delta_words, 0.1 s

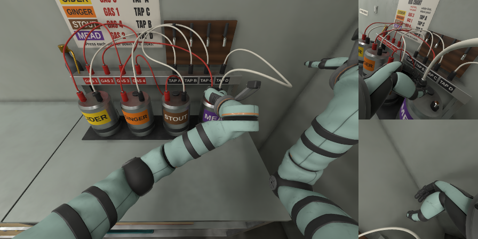R 374 142 362, -14 27 95, 99 0 15, 34, tips 13 16 105, 18 63 105, 3 63 105. L 144 265 415, 48 36 80, 85 2 -52, 17, tips 13 -25 104, 18 -54 105, 4 -55 105. Base. Head 0 32. Camera 535, 0 70 71, 100 0 0

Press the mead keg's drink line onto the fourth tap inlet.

R right 1 up 1 near 1 tipaway 0 close 1t500500500i500500500m500501500 L right 2 down 1 tipaway 0 close 15t501487496i500508498m500506498 B500500500 E500500
